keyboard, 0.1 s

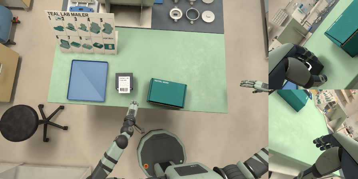R 753 973 184, -16 98 8, -87 -18 45, 81, tips 13 -11 103, 18 89 104, 3 90 105, -11 90 102. L 23 975 62, 11 96 26, -19 28 -94, 36, tips 12 -15 104, 17 -63 105, 4 -63 105, -11 -64 102. Base. Camera 1964, 1 98 18, 100 -1 0

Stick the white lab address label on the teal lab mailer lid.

L> x1 B -2 -3 0.5
